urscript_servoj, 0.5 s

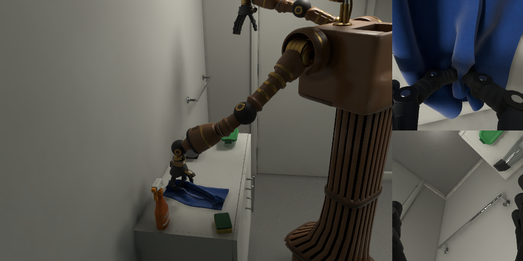R joints 110 -22 6 8 -115 -65, 665 30 664, 0 0 -100, 0 100 0, 126, tips 0 -75 145, 23 74 147, 0 74 147, -23 74 147. L joints 2 53 38 -111 55 58, 337 762 26, 15 5 -99, -27 96 0, 2, tips 0 14 144, 23 -77 145, 0 -6 142, -23 -77 145. Torso joints 945. Camera -884 1375 946, 78 -47 -41, -54 -84 -7
servoj([1.9223, -0.3916, 0.1112, 0.1452, -2.0049, -1.1405]) # right
rq_move(0) # right
set_thumb([0.000, -0.075, 0.145]) # right
set_index([0.023, 0.074, 0.147]) # right
set_middle([0.000, 0.074, 0.147]) # right
set_ring([-0.023, 0.074, 0.147]) # right
servoj([0.0308, 0.9237, 0.6715, -1.9426, 0.9615, 1.0183]) # left
rq_move(252) # left
set_thumb([0.000, 0.014, 0.144]) # left
set_index([0.023, -0.077, 0.145]) # left
set_middle([0.000, -0.006, 0.142]) # left
set_ring([-0.023, -0.077, 0.145]) # left
set_torso([0.945])

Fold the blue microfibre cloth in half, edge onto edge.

servoj([1.8971, -0.3930, 0.1617, 0.1371, -2.0321, -1.1356]) # right
servoj([0.0657, 0.9146, 0.6165, -1.9454, 0.9592, 0.9747]) # left
rq_move(199) # left
set_thumb([0.000, 0.024, 0.145]) # left
set_index([0.023, -0.100, 0.131]) # left
set_middle([0.000, -0.023, 0.147]) # left
set_ring([-0.023, -0.100, 0.131]) # left
set_torso([0.944])
